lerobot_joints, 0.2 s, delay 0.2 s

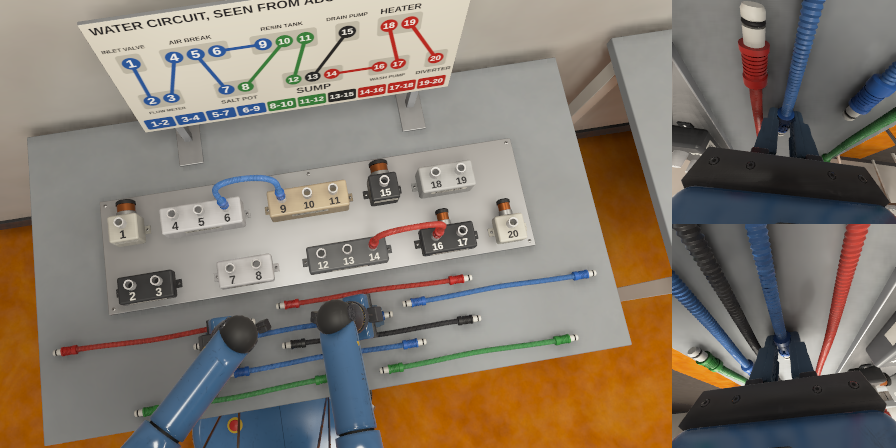R joints -1 -15 92 -26 -79 96, 322 -305 19, -1 -42 -91, 100 1 -1, 20. L joints -44 0 78 -18 -96 135, 322 77 18, -1 43 -90, -100 0 1, 20. Torso joints 821. Base. Camera 270 -198 1361, 21 -4 -98, -16 -99 0
{"right_j1.pos": -1.3, "right_j2.pos": -15.1, "right_j3.pos": 92.2, "right_j4.pos": -25.5, "right_j5.pos": -79.3, "right_j6.pos": 96.0, "right_grip.pos": 21, "left_j1.pos": -43.8, "left_j2.pos": -0.4, "left_j3.pos": 78.0, "left_j4.pos": -17.8, "left_j5.pos": -95.7, "left_j6.pos": 134.8, "left_grip.pos": 21, "t1.pos": 821.4, "forward.pos": 0.0, "left.pos": 0.0, "turn_left.pos": 0.0}

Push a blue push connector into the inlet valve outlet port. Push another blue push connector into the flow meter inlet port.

{"right_j1.pos": -1.6, "right_j2.pos": -16.7, "right_j3.pos": 99.6, "right_j4.pos": -23.1, "right_j5.pos": -83.6, "right_j6.pos": 94.2, "right_grip.pos": 0, "left_j1.pos": -41.7, "left_j2.pos": -2.2, "left_j3.pos": 84.7, "left_j4.pos": -17.1, "left_j5.pos": -98.2, "left_j6.pos": 132.7, "left_grip.pos": 0, "t1.pos": 821.5, "forward.pos": 0.0, "left.pos": 0.2, "turn_left.pos": 0.0}
